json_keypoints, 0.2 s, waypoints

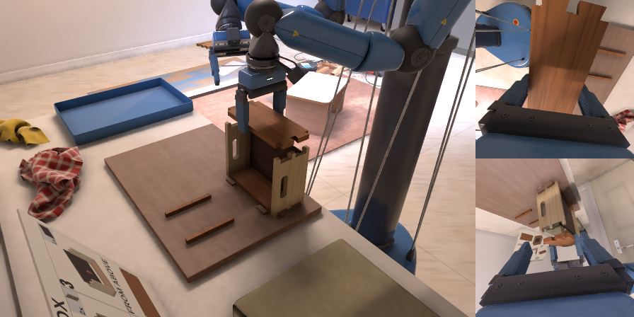R 416 -156 247, 29 69 -66, -92 39 0, 94. L 458 -2 206, 0 0 -100, 100 0 0, 89. Base. Camera 931 594 617, -47 -68 -56, -82 57 -1
{"right": {"points": [381.1, -238.5, 326.7, 468.8, -178.0, 247.4, 363.8, -133.5, 247.2]}, "left": {"points": [458.3, -1.7, 326.1, 512.5, -2.3, 205.9, 403.0, -1.9, 206.4]}, "base": [0.0, 0.0, 0.000]}

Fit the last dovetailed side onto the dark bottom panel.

{"right": {"points": [381.0, -238.4, 326.8, 468.7, -177.9, 247.5, 363.8, -133.4, 247.3]}, "left": {"points": [458.3, -1.4, 320.9, 507.6, -2.3, 200.7, 408.1, -2.0, 201.0]}, "base": [-0.1, 0.0, 0.000]}
